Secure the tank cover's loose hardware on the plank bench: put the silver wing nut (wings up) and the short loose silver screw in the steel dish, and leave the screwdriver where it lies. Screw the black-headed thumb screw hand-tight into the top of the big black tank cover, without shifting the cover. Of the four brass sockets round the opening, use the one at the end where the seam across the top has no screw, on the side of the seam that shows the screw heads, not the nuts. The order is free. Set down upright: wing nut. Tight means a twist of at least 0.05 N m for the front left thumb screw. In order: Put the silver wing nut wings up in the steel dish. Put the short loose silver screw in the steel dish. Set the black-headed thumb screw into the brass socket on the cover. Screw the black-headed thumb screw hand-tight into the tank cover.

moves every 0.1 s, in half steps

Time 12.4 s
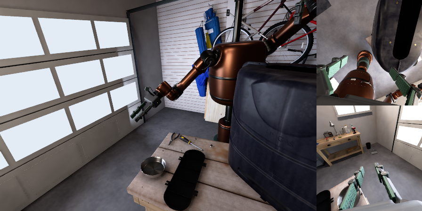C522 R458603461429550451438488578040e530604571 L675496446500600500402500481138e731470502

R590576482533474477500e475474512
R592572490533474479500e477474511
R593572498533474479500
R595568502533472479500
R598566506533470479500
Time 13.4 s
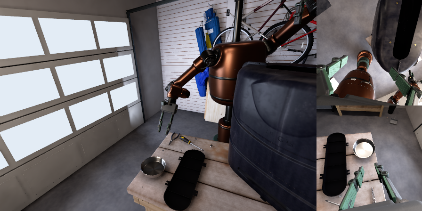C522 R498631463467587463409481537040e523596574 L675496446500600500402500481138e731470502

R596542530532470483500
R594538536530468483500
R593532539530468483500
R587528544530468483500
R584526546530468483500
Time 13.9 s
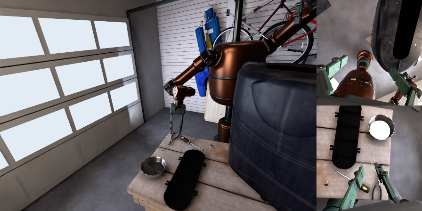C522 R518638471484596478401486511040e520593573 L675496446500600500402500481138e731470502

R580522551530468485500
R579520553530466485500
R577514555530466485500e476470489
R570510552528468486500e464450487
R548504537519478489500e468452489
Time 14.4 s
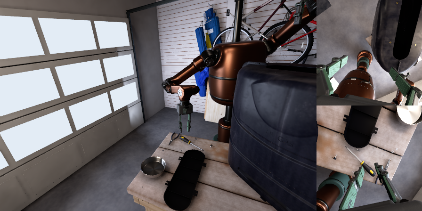C522 R534642482497600497401496484040e516587571 L675496446500600500402500481138e731470502

R525502520e479466493
Re492486499
hold
hold
R509502503500498500482
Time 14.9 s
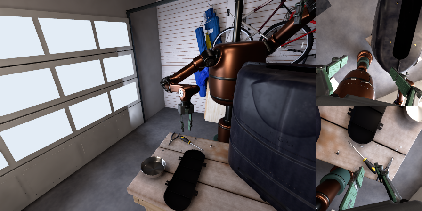C522 R536642484499600499402499481040e513583571 L675496446500600500402500481138e731470502

R518508510502494500500
R531514518502490500500
R540520524500488500500
R547524527500488500500
R547530529500486498500
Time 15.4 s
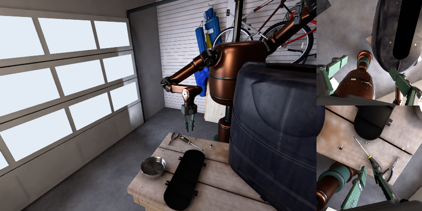C522 R543646488499600500403499474022e514584572 L675496446500600500402500481138e731470502

R547532527500484498500
R544534526500484498500
R544538524500482500500
R540542524500482500500
R535546521500480498500
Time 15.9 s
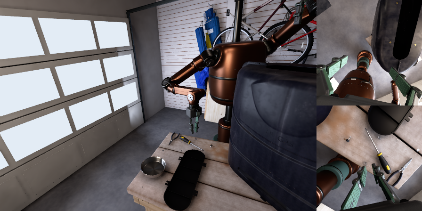C522 R553655494499600500408499462022e516586575 L675496446500600500402500481138e731470502

R531548516500480498500
R522544509500482498500
R515534504500486500500
R507520503500490500500
hold
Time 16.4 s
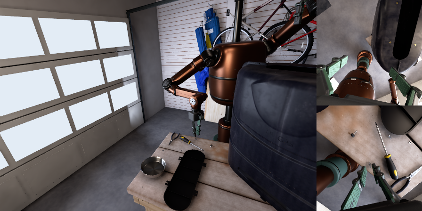C522 R556662495500600500412500452022e517588575 L675496445500600500402500481138e731470502

hold
hold
R502500500
hold
R502502500
R500506500
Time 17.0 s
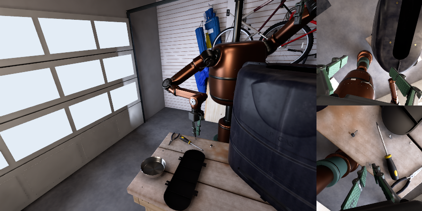C522 R556663495500600500413500451022e517588575 L675496445500600500402500481138e731470502

R500510498500502500500e508510501
R500512498e508512501
R500512498
R500514500
R500514500
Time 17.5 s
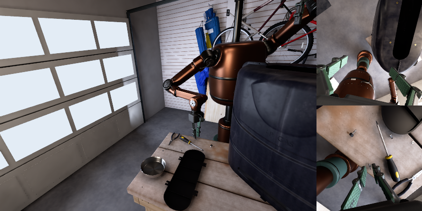C522 R556666495500600500412500452022e518590575 L675496445500600500402500481138e731470502

R498514500500502500500
R498512498
R500512498
R500512498
R500512498500502500500
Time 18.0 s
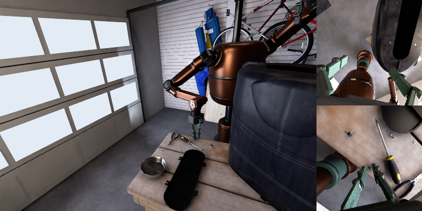C522 R556668495500600500412500453022e519591575 L675496445500600500402500481138e731470502

R500512498
R500510500
hold
hold
hold
R502500500500500500485
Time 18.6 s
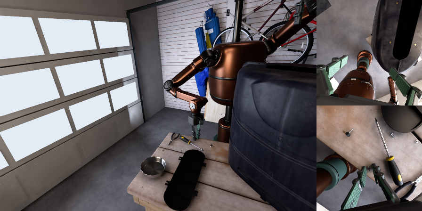C522 R556670495500600500411500453022e520592575 L675496446500600500402500481138e731470502

hold
hold
hold
hold
hold
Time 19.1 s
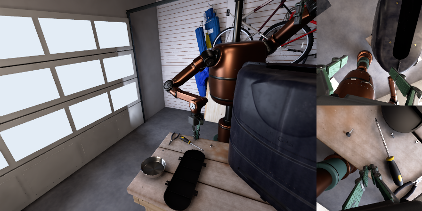C522 R556670494500600500412500453010e520592575 L675496446500600500402500481138e731470502

R500500500500500500497
R500500500500500500497
R500500500500500500497
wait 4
R498484500
R495466497
R486442488
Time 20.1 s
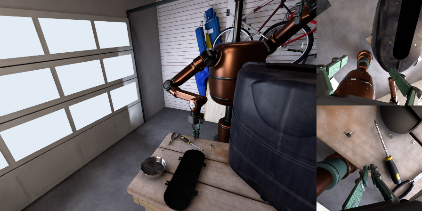C522 R555667494500600500411500454010e519591575 L675496445500600500402500481138e731470502

R474428478
R461424467500502500500
R453430458
R446440449500502500500
R441448444500502500500
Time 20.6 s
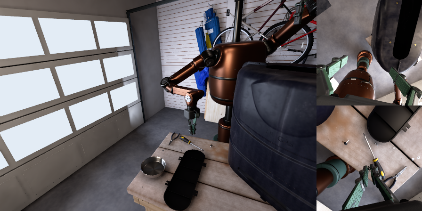C522 R546652486500600500411500455010e513584570 L675496446500600500402500481138e731470502

R437456441e484482458
R434462439500502500500
R434470439
R432474437500502502500
R432478437500502502500
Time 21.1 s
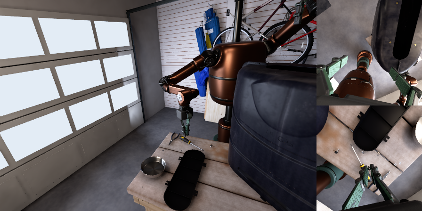C522 R532645472500600500410501456010e510580560 L675496446500600500402500481138e731470502

R430480436498502502500
R430484436
R428486436498502500500
R428492436
R430496436498504500500
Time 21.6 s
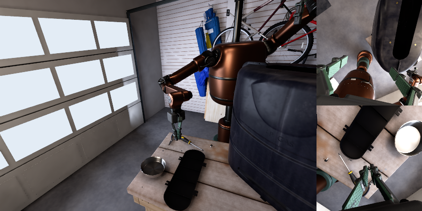C522 R516643458501600500410501457010e509577549 L675496446500600500402500481138e731470502

R429500434
R429504434
R429508434498502502500
R429512434
R432518435
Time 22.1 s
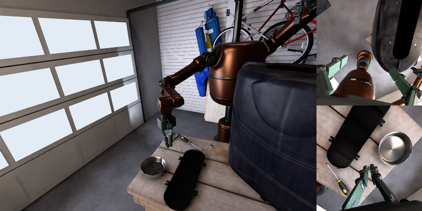C522 R501644444501600500409501458010e510575534 L675496446500600500402500481138e731470502

R432524435498502502500
R436532439
R441540442498504502500
R443552446
R446558451499504504500
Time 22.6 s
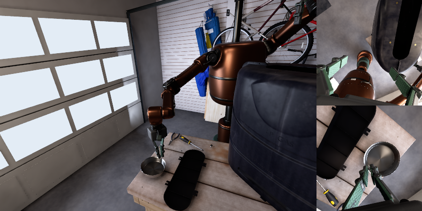C522 R488653431502600500408501460010e517576516 L675496446500600500402500481138e731470502

R460558465
R475548480
R489530492
R495514497
hold
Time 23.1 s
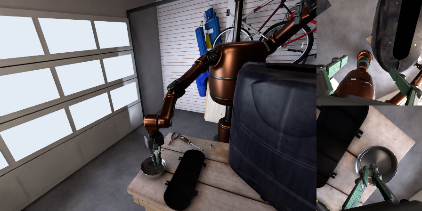C522 R483660427500600500408500461010e524578505 L675496445500600500402500481138e731470502

hold
hold
hold
R502504502
R504508501
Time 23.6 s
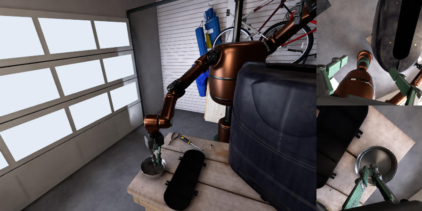C522 R483661427500600499408499461010e524578505 L675496445500600500402500481138e731470502

R505514503
R502514502
R502514502
R504514501
R504514501
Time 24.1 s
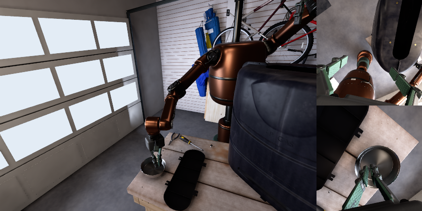C522 R484664427500600499408500461010e525579505 L675496445500600500402500481138e731470502

R502514502
R502512502
R500512502
R500512502
R500512502
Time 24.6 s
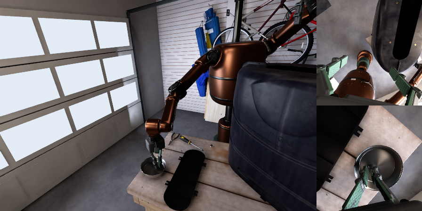C522 R484667427500600499408499461010e526580504 L675496445500600500402500481138e731470502

R500498500
hold
hold
hold
R502498502
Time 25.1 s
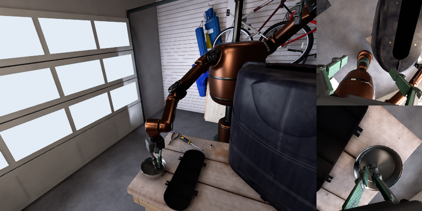C522 R484667427500600499408499461010e526580504 L674496445500600500402500481138e731470502

hold
hold
R500500500502500498500
R500502500
R502504500
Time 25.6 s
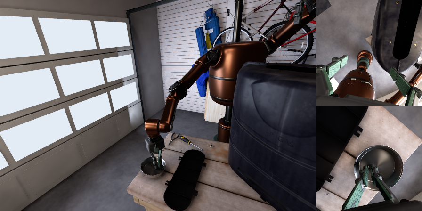C522 R484667427501600500408501461010e527580503 L675496445500600500402500481138e731470502

R502506502
R500498500
R502498502
hold
hold
